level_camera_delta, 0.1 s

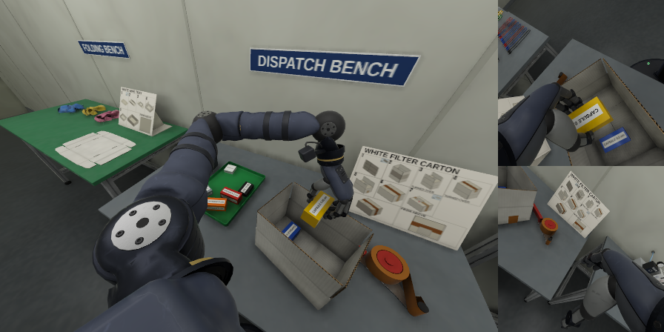R 488 289 -213, 0 100 0, 39 0 92, 96, tips 15 -12 123, 21 105 124, 4 107 125, -12 106 121, -28 104 102. L 198 385 287, -22 97 8, -66 -21 72, 40, tips 15 -17 124, 20 -73 125, 4 -72 125, -13 -72 122, -28 -70 109. Base. Head 53 39. Camera 1417, 0 63 77, 100 0 0

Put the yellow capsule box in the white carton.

R500500500t500500500i500500500m500500500r500500500l500500500 L500518500500500500485t500479495i501512497m500505499r501505499l500500500 B500500500 E500500
